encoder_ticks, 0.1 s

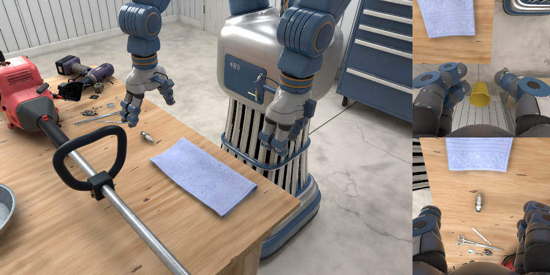R joints -31 72 -25 68 6 50 14, 563 24 127, 0 0 -100, 100 5 0, 110, tips 0 -67 118, 15 66 119, -16 65 119. L joints 27 36 6 100 -34 41 5, 459 366 167, 0 0 -100, -100 -5 0, 34, tips 0 29 116, 15 -27 118, -15 -27 118. Torso joints 182. Camera 939 651 556, -54 -60 -59, -74 67 1
1695,2866,1765,2822,2121,2614,2203,110,0,-67,118,15,66,119,-16,65,119,2360,2458,2114,3181,1659,2520,2110,34,0,29,116,15,-27,118,-15,-27,118,182

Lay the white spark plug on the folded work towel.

1695,2866,1765,2823,2121,2614,2203,115,0,-72,116,15,70,118,-16,70,118,2360,2458,2114,3181,1659,2520,2110,34,0,29,116,15,-28,117,-15,-27,117,182
